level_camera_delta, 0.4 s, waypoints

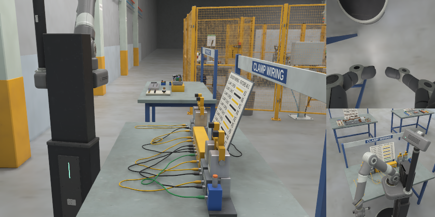R -573 355 2014, -1 100 0, -99 -1 17, 18, tips 0 -22 158, 30 124 157, 0 19 160, -30 125 157. Base. Camera 1409, 0 22 97, 100 0 0

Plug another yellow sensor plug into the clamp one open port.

R499499499500500500501t500499500i500500500m500500500r500500500 B517500498
